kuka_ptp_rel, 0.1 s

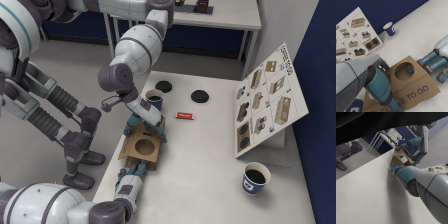R joints 43 55 -2 87 105 -91 -91, 617 -480 760, 14 22 -97, -3 98 22, 35, tips 72 128 92, 38 177 119, 6 190 126. L joints 118 0 -96 100 56 -92 105, 600 -282 855, -13 -1 -99, -99 -6 13, 86, tips 22 14 152, 22 -131 152, 8 -54 93. Torso joints 370. Camera 792 -825 1521, -14 71 -69, 98 20 0

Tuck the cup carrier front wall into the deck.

R: GRIP(20.1)
L: PTP_REL {A1 -0.14, A2 -0.40, A3 -1.00, A4 0.94, A5 -3.07, A6 -1.03, A7 1.50}
L: GRIP(75.7)
L: SET_thumb({thumb_x -0.5, thumb_y -3.8, thumb_z 0.9})
L: SET_index({index_x -0.5, index_y 4.1, index_z 1.1})
